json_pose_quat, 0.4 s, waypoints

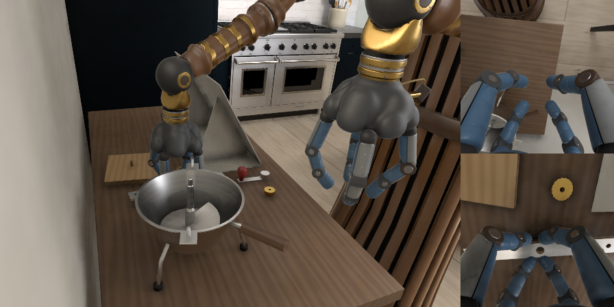R 611 -156 29, 0 0 -100, -66 75 0, 29, tips 0 -26 177, 23 -7 175, -6 23 174, -22 9 175. L 438 221 217, 0 0 -100, -71 71 0, 49, tips 0 35 179, 34 0 179, 0 -34 179, -34 0 179. Camera 841 540 508, -42 -78 -47, -89 45 6
{"right": {"position": [0.611, -0.156, 0.029], "rotation": [0.002, 0.353, -0.936, 0.001], "gripper": 0.029, "thumb": [0.000, -0.026, 0.177], "index": [0.023, -0.007, 0.175], "middle": [-0.006, 0.023, 0.174], "ring": [-0.022, 0.009, 0.175]}, "left": {"position": [0.438, 0.221, 0.217], "rotation": [0.002, 0.383, -0.924, 0.000], "gripper": 0.049, "thumb": [0.000, 0.035, 0.179], "index": [0.034, 0.000, 0.179], "middle": [0.000, -0.034, 0.179], "ring": [-0.034, 0.000, 0.179]}}

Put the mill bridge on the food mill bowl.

{"right": {"position": [0.611, -0.156, 0.049], "rotation": [0.000, 0.350, -0.937, -0.002], "gripper": 0.013, "thumb": [0.000, -0.009, 0.167], "index": [0.001, 0.015, 0.161], "middle": [0.012, 0.004, 0.164], "ring": [-0.002, -0.016, 0.163]}, "left": {"position": [0.438, 0.222, 0.217], "ring": [-0.035, 0.000, 0.179]}}
